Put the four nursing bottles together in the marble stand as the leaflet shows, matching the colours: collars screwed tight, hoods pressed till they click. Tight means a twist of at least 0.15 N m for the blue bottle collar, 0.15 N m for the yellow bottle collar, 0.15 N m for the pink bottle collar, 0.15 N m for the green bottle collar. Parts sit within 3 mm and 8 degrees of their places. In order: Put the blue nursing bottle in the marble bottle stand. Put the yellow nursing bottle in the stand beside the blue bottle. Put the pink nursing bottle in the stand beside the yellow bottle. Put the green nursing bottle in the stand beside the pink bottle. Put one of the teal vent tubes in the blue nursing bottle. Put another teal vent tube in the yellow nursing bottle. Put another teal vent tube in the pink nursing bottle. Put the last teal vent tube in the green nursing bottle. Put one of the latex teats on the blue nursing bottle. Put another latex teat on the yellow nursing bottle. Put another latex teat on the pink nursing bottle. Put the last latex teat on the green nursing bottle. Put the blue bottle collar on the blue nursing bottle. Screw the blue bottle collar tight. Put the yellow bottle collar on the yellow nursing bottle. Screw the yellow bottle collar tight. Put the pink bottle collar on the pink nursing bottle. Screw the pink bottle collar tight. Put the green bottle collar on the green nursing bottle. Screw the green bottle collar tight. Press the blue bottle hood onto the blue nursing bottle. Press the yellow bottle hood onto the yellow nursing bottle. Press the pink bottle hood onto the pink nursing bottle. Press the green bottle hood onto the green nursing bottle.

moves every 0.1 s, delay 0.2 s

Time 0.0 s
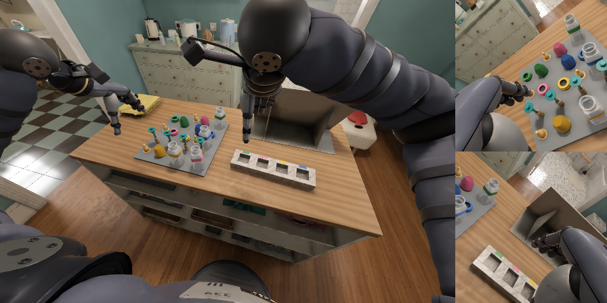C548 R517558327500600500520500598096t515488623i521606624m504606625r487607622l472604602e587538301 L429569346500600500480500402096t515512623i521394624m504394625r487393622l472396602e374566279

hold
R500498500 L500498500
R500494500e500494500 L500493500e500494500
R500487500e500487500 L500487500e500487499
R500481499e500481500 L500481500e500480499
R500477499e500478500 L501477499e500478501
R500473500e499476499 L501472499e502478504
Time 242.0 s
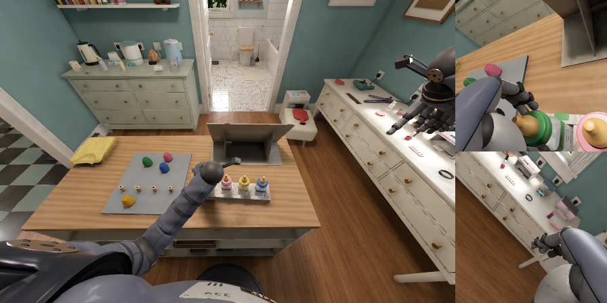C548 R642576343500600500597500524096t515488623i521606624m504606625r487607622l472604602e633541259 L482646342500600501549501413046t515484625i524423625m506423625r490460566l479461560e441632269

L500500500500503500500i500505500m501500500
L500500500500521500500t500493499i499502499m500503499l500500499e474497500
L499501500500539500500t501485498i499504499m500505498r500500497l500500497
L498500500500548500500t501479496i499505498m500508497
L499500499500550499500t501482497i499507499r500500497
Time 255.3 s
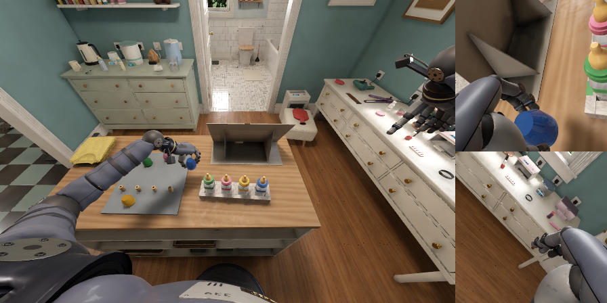C548 R642575343500600500597500523096t515488623i521606624m504606625r487607622l472604602e633541259 L462643362499600501419499442040t515483624i524427625m506427625r490458556l478458552e394599287

L559476483500497500500
L559477483500496499500
L559478483500496499500
L560480482500497500500t502481496m500507498r500499499
L561482481500497500500
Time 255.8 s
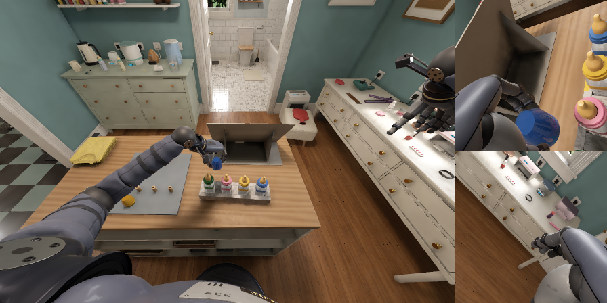C548 R642575343500600499597500523096t515488623i521606624m504606625r487607622l472604602e633541259 L494630352500600500422500437040t515482624i524427625m506428625r490458556l478458551e411606297

L561485481500497500500
L560489481500497500500
L556498482500497500500
L549508484500497500500
L532521490
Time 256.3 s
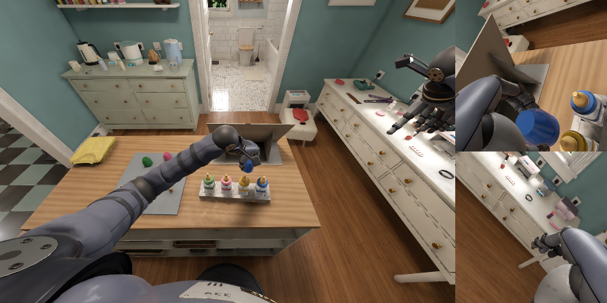C548 R642575343500600500597500523096t515488623i521606624m504606625r487607622l472604602e633541259 L527621343500600500426500433040t515482624i524427625m506428625r490457556l478458551e439608307

L515530495501499499500
L504532498
L500526499
L499515500500500500500
hold
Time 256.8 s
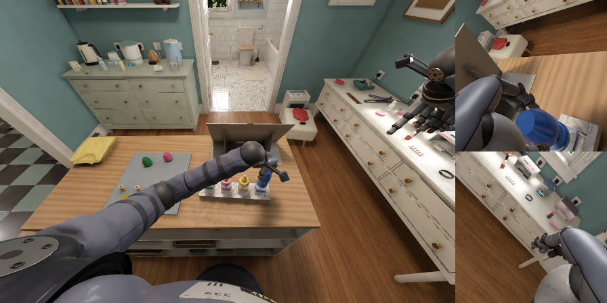C548 R642575343500600500597500524096t515488623i521606624m504606625r487607622l472604602e633541259 L542632338500600500429500430040t516482624i524427625m506428625r490457556l478458551e451613304

L500501500
hold
hold
hold
L499499500
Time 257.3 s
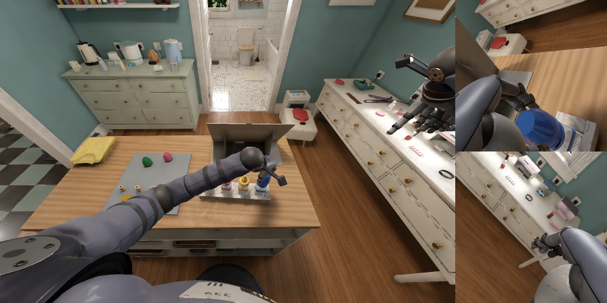C548 R642575343500600500597500524096t515488623i521606624m504606625r487607622l472604602e633541259 L542637338500600500429500430040t516482624i524427625m506428625r490457556l478458551e450614302

L499499500
hold
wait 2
L499501500
L499503501
L499504501
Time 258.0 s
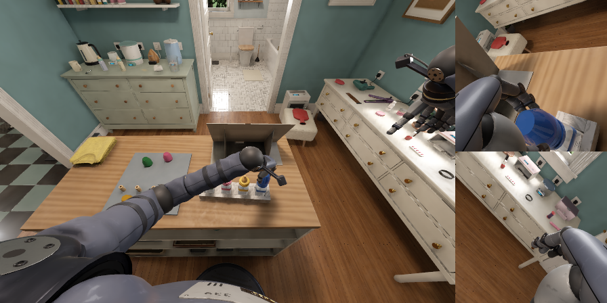C548 R642575343500600500597500524096t515488623i521606624m504606625r487607622l472604602e633541259 L542636338500600500429500430040t516482624i524427625m506428625r490457556l478458551e450614302

L499504501
L499504501
L500504500
L500505500t503482496i498510498
L500505500
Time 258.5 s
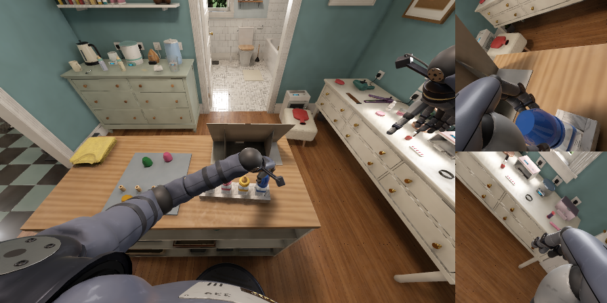C548 R642575343500600500597500524096t515488623i521606624m504606625r487607622l472604602e633541259 L541638339500600500429500430040t516482624i524427625m506428625r490457556l478458551e450614302

L500504500
L500504500
L500504500
hold
L499503500
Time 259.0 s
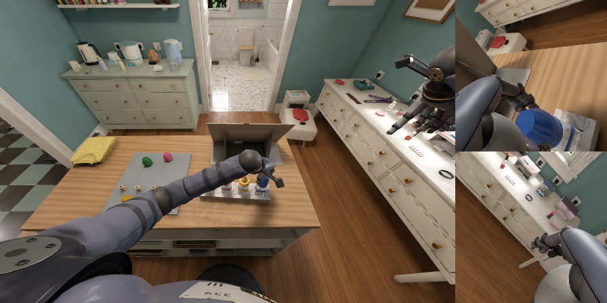C548 R642575343500600500597500524096t515488623i521606624m504606625r487607622l472604602e633541259 L542640339500600500429500430040t517482624i524427625m506429625r490457556l478458551e450615301

hold
Lt500482497m500506499
L500502500t500491499i499505499m500503500
L499500500t501500500i500501500m500501500
L499499500t500501500i500498500m500499500
Lt500502500i500497500m500497500
L500493500t500503500i500496500m500496500
L500481500t499508500i500492500m500490500r500501502l500501501
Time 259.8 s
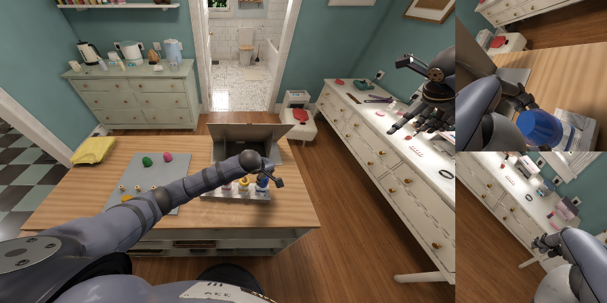C548 R642575343500600499597500524096t515488623i521606624m504606625r487607622l472604602e633541259 L541640339500600500429500430043t517485624i524425625m506428625r490457556l478458551e449615301

L496472501500497500500t499507500i500492500m500490500r500502506l500500503
L487469505500492500500t498504500r500502506l500501503
L472473510500486500500r500503504l501503504
L455481514500482500500r500500505l501502505
L442490515499479500500r500500504e465499497
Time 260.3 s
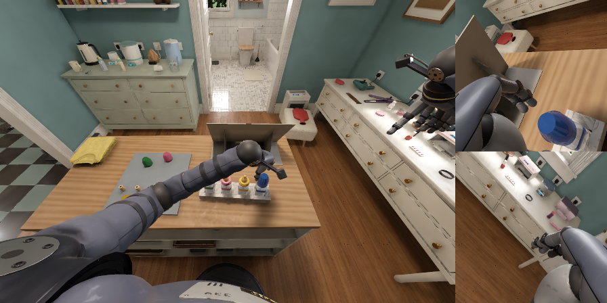C548 R642575343500600500597500523096t515488623i521606624m504606625r487607622l472604602e633541259 L537628340500600500434500425060t516491624i524416625m506416625r490459561l478459554e450613304

L435496514500478500500
L434501511500478501500l500500502
L435505508499478501500r500500501
L435507506500477500500
L434508503500477500500
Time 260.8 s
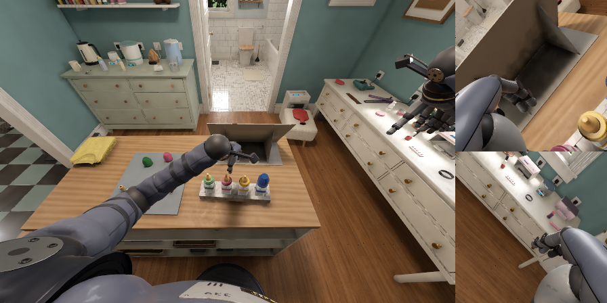C548 R642575343500600500597500524096t515488623i521606624m504606625r487607622l472604602e634541259 L506625347500600500468500405061t515491624i524416625m506416625r490460565l479461559e432613301

L434510501500478501500
L434511499499478501500e460495474
L434511497499477501500e460492472
L435511496500477501500e462491470
L436513494500478501500
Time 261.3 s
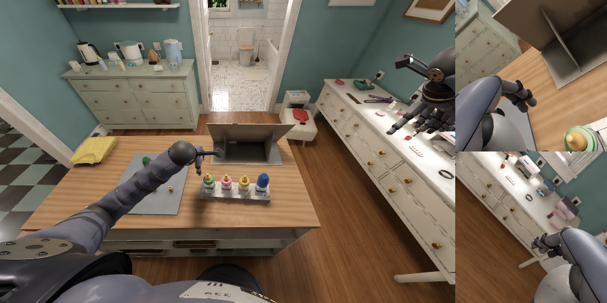C548 R642575343500600500597500524096t515488623i521606624m504606625r487607622l472604602e634541259 L470630348501600499510499401061t515491624i524416625m506416625r490460566l479461560e410613287

L436513492500478500500
L436513490500478500500
L436514488500478501500
L437514486500477501500
L438515484500477501500e479483467
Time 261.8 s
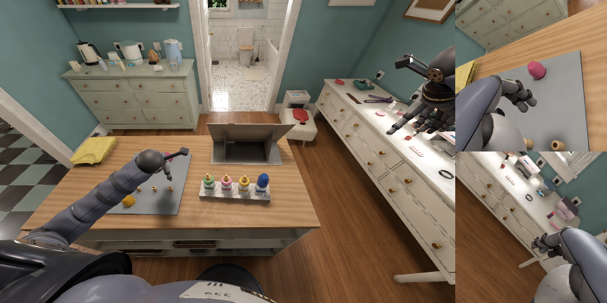C548 R642576343500600500597500524096t515488623i521606624m504606625r487607622l472604602e633541259 L436637344501600500549499413061t515491624i524416625m506416625r490460566l479461560e391607269

L439516482499478501500
L440517479499478500500
L443519477500478500500
L448522477500479501500
L461524480500482501500
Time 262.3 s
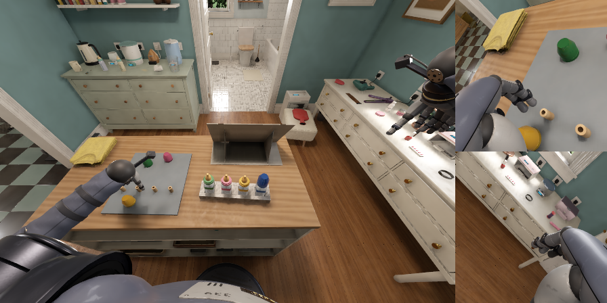C548 R642576343500600499597500524096t515488623i521606624m504606625r487607622l472604602e633541259 L402645334501600500581499441061t515491624i524416625m506416625r490460566l479461560e381600251

L477524487500487501500
L489518493499492501500e504506496
Le501502500
L500502500
hold
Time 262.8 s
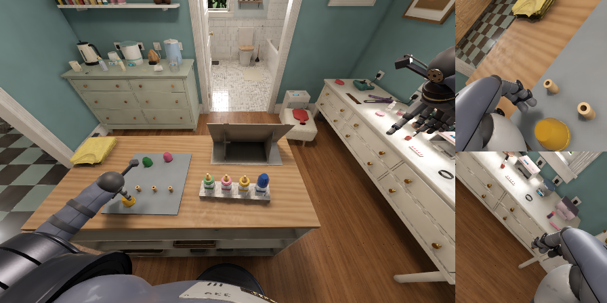C548 R642576343500600500597500523096t515488623i521606624m504606625r487607622l472604602e633541259 L387656326500600500593500462061t515491624i524416625m506416625r490460566l479461560e383602241

hold
hold
hold
L501500500
hold
hold
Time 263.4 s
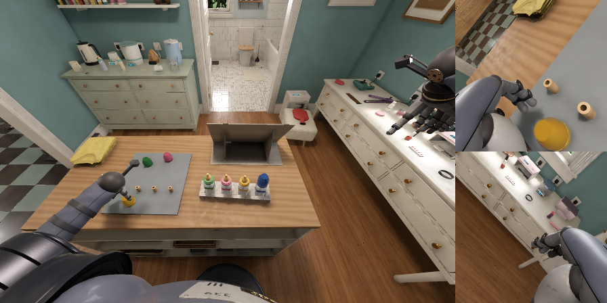C548 R642576343500600500597500524096t515488623i521606624m504606625r487607622l472604602e633541259 L388656326500600499593500462061t515491624i524416625m506416625r490460566l479461560e383602241

hold
L500508500501500500500
L500516500
L499521499
L500522500
L500518500e503504500
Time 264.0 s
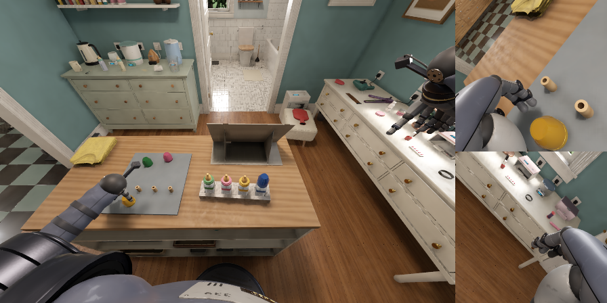C548 R642576343500600500597500524096t515488623i521606624m504606625r487607622l472604602e633541259 L388661326500600500593500462061t515491624i524416625m506416625r490460566l479461560e385604240

L500513500
L500506500
hold
hold
Lt500495500i500505500m500505500
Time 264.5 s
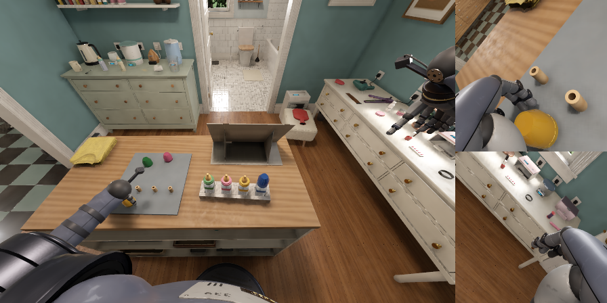C548 R642576343500600500597500524096t515488623i521606624m504606625r487607622l472604602e633541259 L388668326500600500593500462061t515491624i524416625m506416625r490460566l479461560e386606240

hold
Lt500495500i500505500m500505500
Lt500496500i500505500m500505500
Lt500496500i500505500m500505500
Lt500496500i500505500m500505500
Lt500496500i500505500m500505500
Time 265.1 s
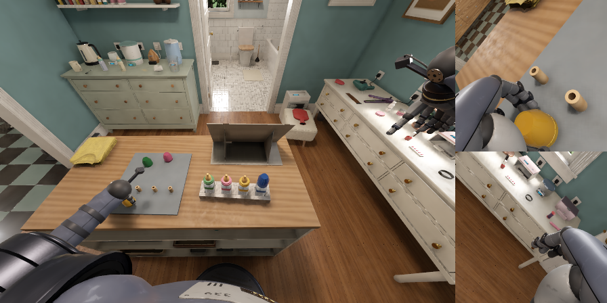C548 R642576343500600500597500524096t515488623i521606624m504606625r487607622l472604602e633541259 L388668326500600500593500462050t515486624i524421625m506422625r490460566l479461560e386606240

Lt500501500i500505500m500499500
Lt500497500i500501500m500501500
Lt500490499i499503499m500504499r500500498l500500498
Lt501482497i499506499m500508498r500500497l501500497
Lt501482497i499508499
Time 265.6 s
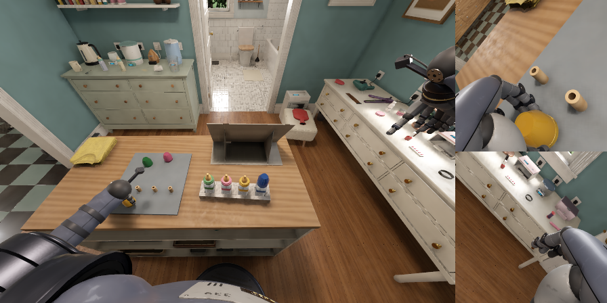C548 R642576343500600500597500524096t515488623i521606624m504606625r487607622l472604602e633541259 L388668326500600500593500462044t515485625i524427626m506425625r490460566l479461560e386606240

Lt501482496i499510498m500509497r500500497l501499497
L501494501500502500500m500510498r500500497
L503482502500504500500l501500498
L513472507500509500500t502482497r500500497l500500498
L529468515500516500500
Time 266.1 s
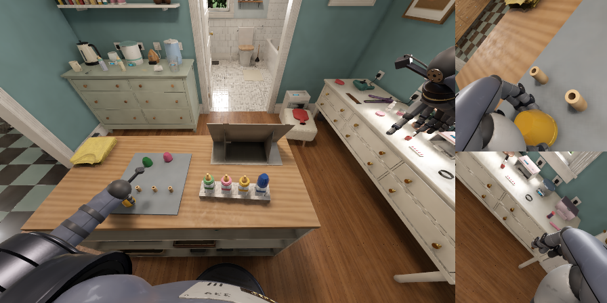C548 R642576343500600500597500524096t515488623i521606624m504606625r487607622l472604602e633541259 L388667327500600500592500461041t515482624i524427625m507426625r490460562l479460556e386605240

L543468521500520500500r500500497l500500498e492492523
L553470523500522500500e496495530
L558473522500524499500r500499498l500499498
L561476520500524499500
L561477517500524500500
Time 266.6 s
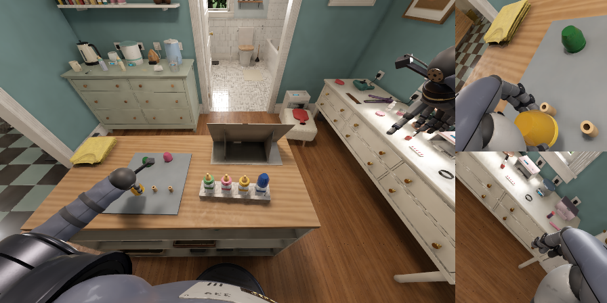C548 R642575343500600500597500523096t515488623i521606624m504606625r487607622l472604602e633541259 L405651335500600500577501436041t515483624i524427625m507427625r491460558l479460553e382601249

L562477514500524499500r499499499l500499499
L563477512500524499500
L564478511500524499500
L564479509500524499500m499509497r500498499
L565479506500524499500
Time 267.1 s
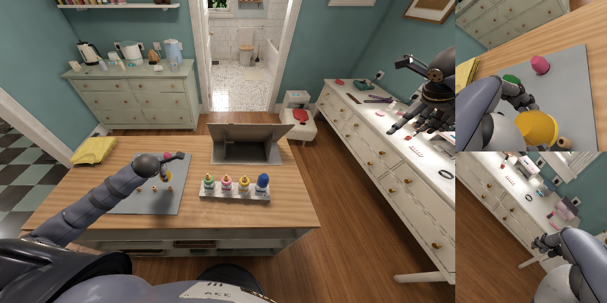C548 R642575343500600500597500523096t515488623i521606624m504606625r487607622l472604602e633541259 L438638343500600500542500409041t515483624i524427625m507427625r490459557l478459551e390607267

L565480503500524499500e533507537
L565481502500523500500e535504537
L565482500500523500500
L565483497500524499500
L566486494500524499500
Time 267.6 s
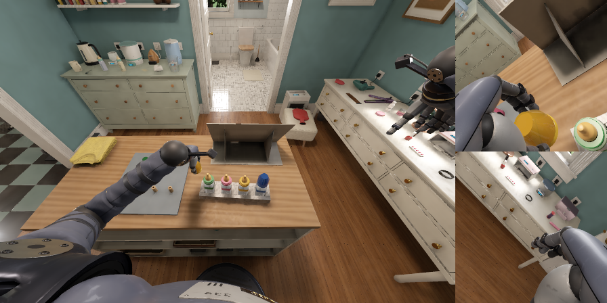C548 R642575343500600500597500523096t515488623i521606624m504606625r487607622l472604602e633541259 L477626347500600500495500400040t515483624i524427625m506427625r490457556l478459551e412612291

L566490491500524499500
L564496489500523499500
L559504487500521499500
L546516487500518499500
L527527491500513499500
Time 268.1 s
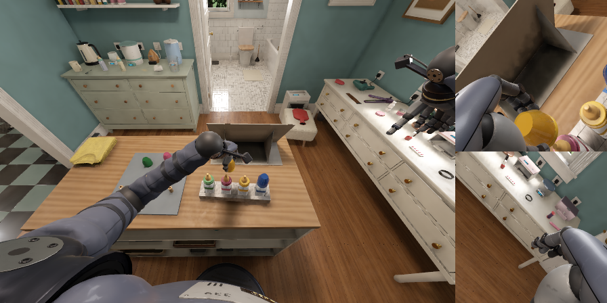C548 R642576343500600500597500523096t515488623i521606624m504606625r487607622l472604602e633541259 L508621343500600500456500410040t515483624i524427625m506427625r490457556l478459551e430612301

L510532495500508499500
L501532498
L498523500
L499511500
hold
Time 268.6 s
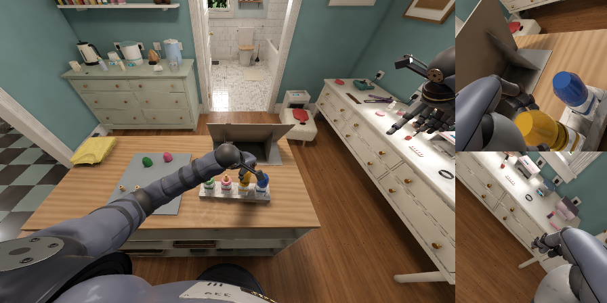C548 R642576343500600500597500524096t515488623i521606624m504606625r487607622l472604602e633541259 L522634339500600500438500422040t515483624i524427625m506427625r490457556l478459551e435616299

hold
hold
L499501500
L499503500
L500505500
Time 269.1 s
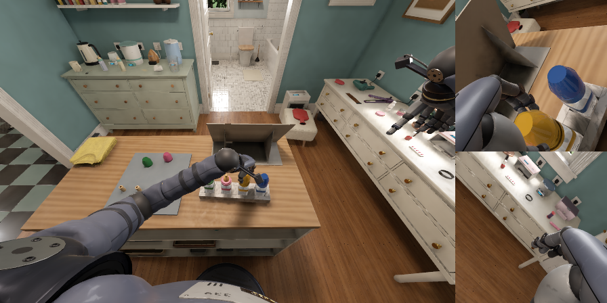C548 R642576343500600500597500524096t515488623i521606624m504606625r487607622l472604602e633541259 L522637339500600500438500422040t515483624i524427625m506427625r490457556l478459551e434616298

L500505500
L500505500
L500505500
L500506500
L500506500
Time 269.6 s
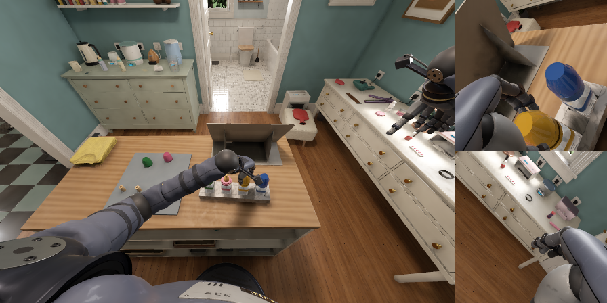C548 R642576343500600500597500524096t515488623i521606624m504606625r487607622l472604602e633541259 L522639339500600500438500422040t515483624i524427625m506427625r490457556l478459551e434617297

L499504500t500481497i499508499
hold
hold
L500501500t500486498i500506499m500506499
L500500500t500495500i500502500m500502500
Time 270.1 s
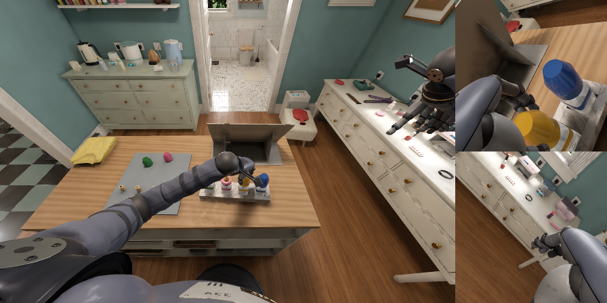C548 R642576343500600500597500524096t515488623i521606624m504606625r487607622l472604602e633541260 L522640339501600500438500422040t515483624i523428625m506427625r490457556l478459551e434618296

L500500500t500501500i500499500m500499500
L500498500t500502500i500498500m500498500
L500488500t500503500i500496500m500497500e500495507
L498477501t500504500i500496500m500496500
L491475504500497500500t500507500i500491500m500491500r500502504l500500503
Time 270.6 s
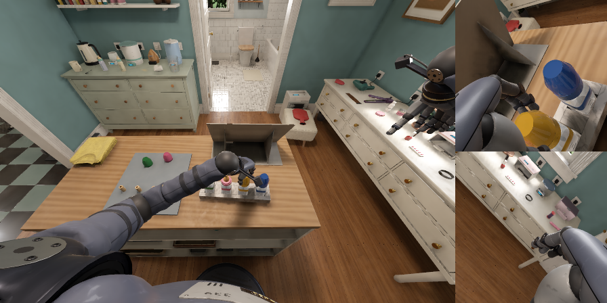C548 R642576343500600500597500523096t515488623i521606624m504606625r487607622l472604602e633541259 L522640339500600499438500421045t515485625i524426626m506425625r490457556l478459551e434617296

L481479509500494500500t500505500i500492500r500501503l500501503
L465488517500491500500t500503500r500502507l501502506
L452496525500489500500r500500504l500501504
L443503529499487500500m501499500r500500504l500500503
L441507529499487500500t500499500r500500502l500500502
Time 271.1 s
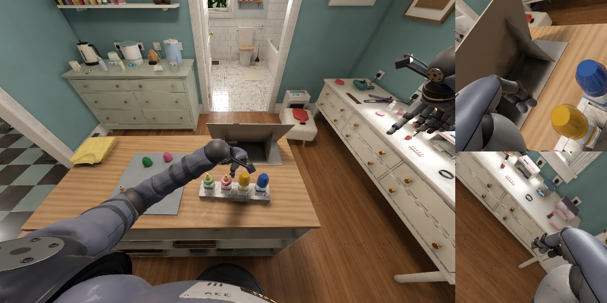C548 R642576343500600500597500524096t515488623i521606624m504606625r487607622l472604602e633541259 L508630346501600500448500414060t515491625i524416626m506416625r490459562l479460556e426613299

L441511529500487501500r500500502
L442513529500486501500
L441514530500486500500r500500502l500500501
L441514530501486500500r500501501e473489488
L442515529501486501500r500501501
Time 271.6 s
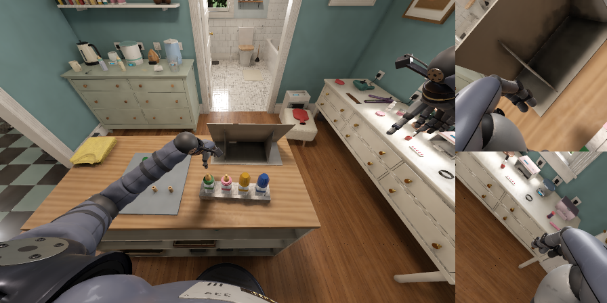C548 R642575343500600500597500524096t515488623i521606624m504606625r487607622l472604602e633541259 L480635360500600499469499405060t515491625i524416626m507416625r490459564l478460558e411610293

L442516529500486501500
L442516529500486500500l501501501
L442516529500486500500
L442517529500486501500
L443517529501487501500
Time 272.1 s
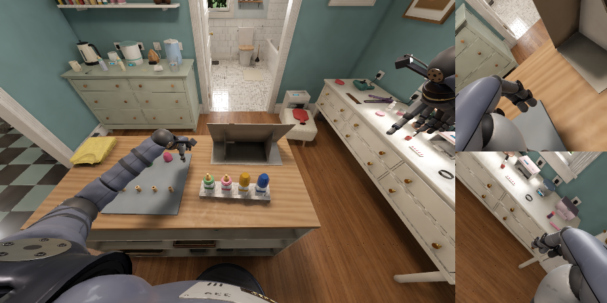C548 R642575343500600500597500524096t515488623i521606624m504606625r487607622l472604602e633541259 L448643376501600499495499400060t515491625i524416626m507416625r490460566l479461559e400605288

L446517527501487500500
L451518524501488500500
L465518518501491501500
L479517511500493501500
L492510505
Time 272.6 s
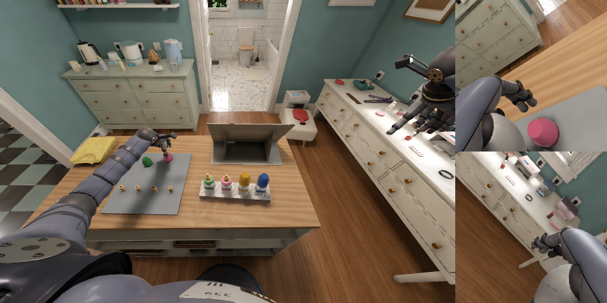C548 R642575343500600500597500524096t515488623i521606624m504606625r487607622l472604602e634541259 L419652390501600499518499402060t515491625i524416626m507416625r490460566l479461560e399603289

L498503502
hold
hold
L500508499501500500500
L500516499
L501521500
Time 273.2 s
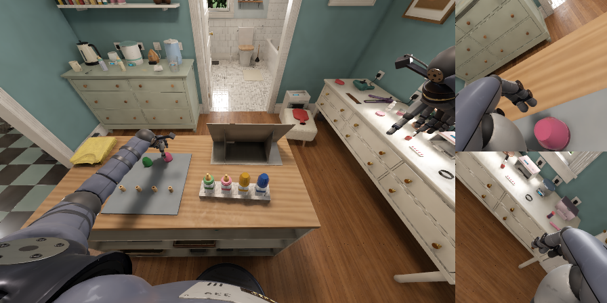C548 R642576343500600500597500523096t515488623i521606624m504606625r487607622l472604602e633541259 L416656393500600499522499403060t515491625i524416626m507416625r490460566l479461560e401604291

L501522500
L500519500
L500513500
L500506500
hold
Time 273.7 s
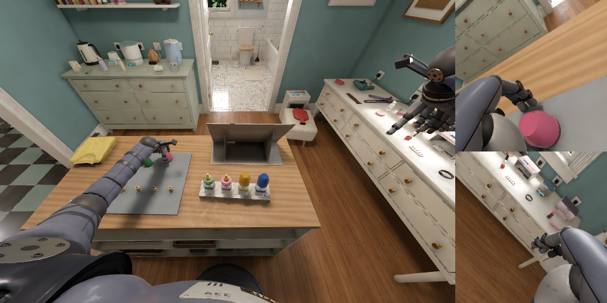C548 R642576343500600500597500524096t515488623i521606624m504606625r487607622l472604602e633541259 L416666392500600500522500403060t515491625i524416626m507416625r490460566l479461560e404607290

hold
Lt500497500i500504500m500504500
Lt500496500m500505500
Li500505500m500505500
Lt500496500i500505500m500505500
Lt500496500i500505500m500505500
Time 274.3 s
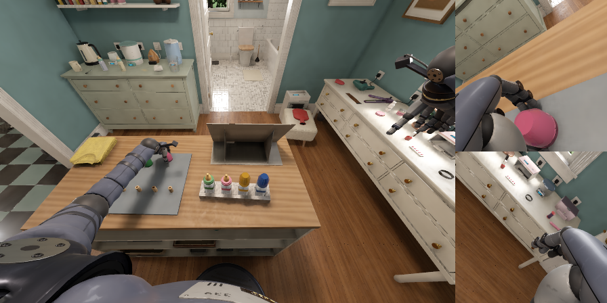C548 R642576343500600500597500524096t515488623i521606624m504606625r487607622l472604602e633541259 L416668392500600500522500403055t515489625i524419626m507418625r490460566l479461560e405607290

Lt500496500i500505500m500505500
Lt500496500i500506500m500505500
Lt500496500i500506500m500505500
Lt500499500i500501500m500501500
Lt501492499i499503499m500503499r500500499l500500499
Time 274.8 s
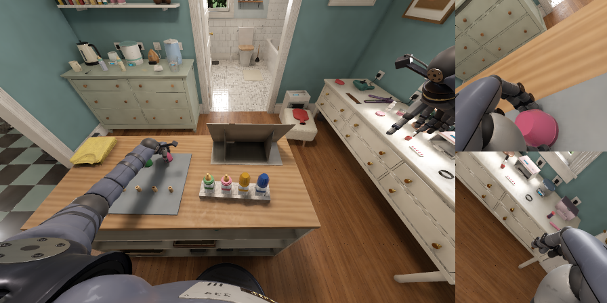C548 R642576343500600500597500524096t515488623i521606624m504606625r487607622l472604602e633541259 L416668392500600500522500403044t515484625i524425626m507425626r490460566l479461560e405607290

Lt501485497i499505498m499505498r500500497l500500497
Lt501480496i499508498m499508497l501500497
Lt501482496r500500497
L501498500t501482497i499510499m500510498r500500497l501499497
L502489498500502500500e493495499
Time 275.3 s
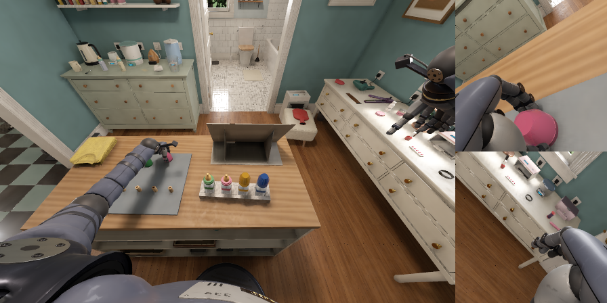C548 R642576343500600500597500524096t515488623i521606624m504606625r487607622l472604602e633541259 L416668392500600500522500403041t515482624i524426625m506426625r490460563l479461557e405607290

L506479496501504500500r500500497e487492497
L518474489501507500500i499510498m500509497r500500497l500500498
L531474481500511500500
L539473476499513500500r500499497l500500498
L542473474499514500500
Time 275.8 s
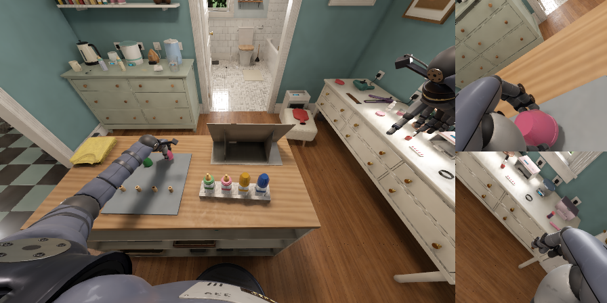C548 R642575343500600499597500524096t515488623i521606624m504606625r487607622l472604602e634541259 L421659389500600501514501401041t515483625i524427626m506427625r490460559l479460554e401605288

L543474474500514500500
L543475474500514500500t500481496i499509498r499499499l500499499
L543474474499514500500
L543474474499514500500
L544474474499514499500r500498499l500499499
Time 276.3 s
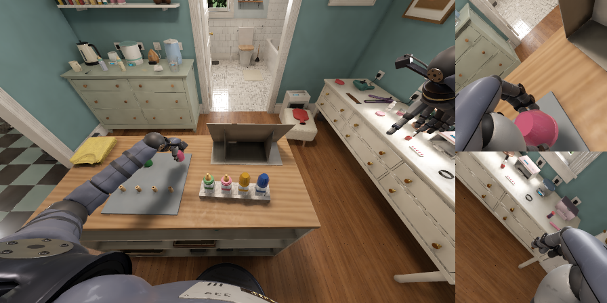C548 R642575343500600499597500523096t515488623i521606624m504606625r487607622l472604602e633541259 L446644374499600501487501401040t515483624i524428625m506427625r490459557l479460552e396603284

L544474474499515499500
L544475474500515500500
L544476474500514500500
L544478473499514500500
L544479473499514500500
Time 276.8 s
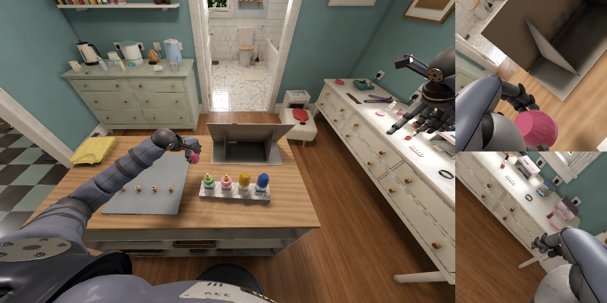C548 R642575343500600499597500524096t515488623i521606624m504606625r487607622l472604602e633541259 L467631361500600501463501407040t514483624i524428625m506427625r490457556l478459551e398603287

L545481473500514499500
L546485473500514499500
L544494473499513500500
L540504476499512500500t502481496
L528519483500510500500
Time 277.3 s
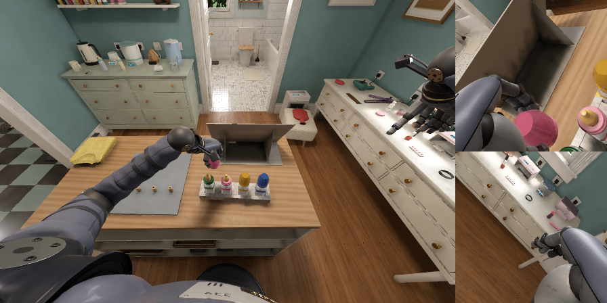C548 R642575343500600500597500523096t515488623i521606624m504606625r487607622l472604602e633541259 L491622347500600501441501420040t514483624i524428625m506427625r490457556l478459551e408606295

L515531491500508499500
L505533496
L500527499
L499516500500500500500
L500506500
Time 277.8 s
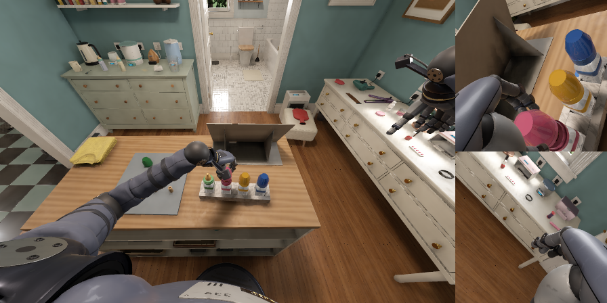C548 R642575343500600500597500524096t515488623i521606624m504606625r487607622l472604602e633541259 L502634340500600500430500428040t515483624i524428625m506427625r490457556l478459551e415611294

hold
hold
hold
L499502500
L500504500
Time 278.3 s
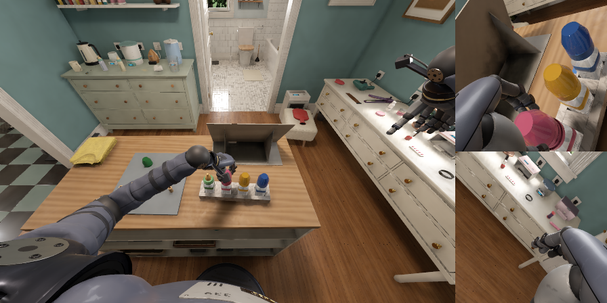C548 R642576343500600500597500524096t515488623i521606624m504606625r487607622l472604602e633541259 L502637341500600500430500428040t515483624i524428625m506427625r490457556l478459551e414612292

L500505500
L501505500
L500506500
L500506500
L500506500
